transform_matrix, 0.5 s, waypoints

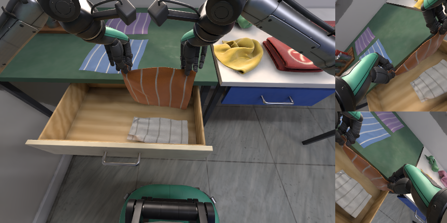R 512 -41 878, -14 0 -99, 97 18 -13, 0, tips 14 45 124, 22 54 127, 4 52 127, -12 47 122, -27 49 109. L 514 148 879, -13 0 -99, -98 17 13, 0, tips 15 -44 123, 21 -57 126, 4 -53 124, -12 -50 122, -28 -52 109. Base. Camera 198 3 1151, 52 3 -85, 4 -100 -1
right matrix: -0.178 0.975 -0.136 0.512 0.984 0.180 0.004 -0.041 0.029 -0.133 -0.991 0.878; gripper: 0.000; thumb: 0.014 0.045 0.124; index: 0.022 0.054 0.127; middle: 0.004 0.052 0.127; ring: -0.012 0.047 0.122; little: -0.027 0.049 0.109
left matrix: -0.172 -0.976 -0.134 0.514 -0.985 0.173 0.000 0.148 0.024 0.132 -0.991 0.879; gripper: 0.000; thumb: 0.015 -0.044 0.123; index: 0.021 -0.057 0.126; middle: 0.004 -0.053 0.124; ring: -0.012 -0.050 0.122; little: -0.028 -0.052 0.109
base: 0.000 0.000 0.000

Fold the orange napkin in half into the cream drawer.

right matrix: -0.174 0.960 -0.218 0.466 0.984 0.178 0.001 -0.042 0.040 -0.214 -0.976 0.828; thumb: 0.018 0.067 0.114; index: 0.020 0.038 0.121; middle: 0.004 0.042 0.122
left matrix: -0.169 -0.962 -0.216 0.466 -0.985 0.173 -0.002 0.147 0.040 0.213 -0.976 0.830; thumb: 0.016 -0.050 0.121; index: 0.020 -0.050 0.123; middle: 0.004 -0.052 0.124; ring: -0.012 -0.049 0.122
